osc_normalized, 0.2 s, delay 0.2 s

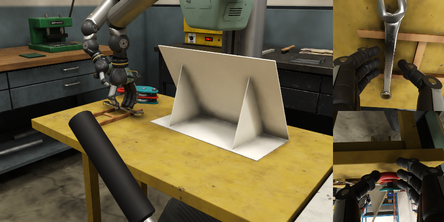R 401 -236 895, -29 62 -73, -90 -43 0, 28, tips 0 -23 144, 23 22 146, 0 22 146, -23 22 146. L 466 22 892, -2 0 -100, 94 35 -2, 31, tips 0 26 145, 23 -23 147, 0 -23 147, -23 -23 147. Base. Camera 864 1139 1263, -44 -84 -32, -89 46 0

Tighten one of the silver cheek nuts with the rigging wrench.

[0.000, 0.000, 0.000, 0.000, 0.000, 0.000, 0.55, 0.000, 0.000, 0.000, 0.000, 0.000, 0.000, 0.000, 0.000, 0.000, 0.000, 0.000, 0.000, 0.001, -0.003, -0.017, 0.000, 0.000, 0.000, 0.57, 0.000, 0.000, 0.000, 0.000, 0.000, 0.000, 0.000, 0.000, 0.000, 0.000, 0.000, 0.000, 0.000, 0.000, 0.000]
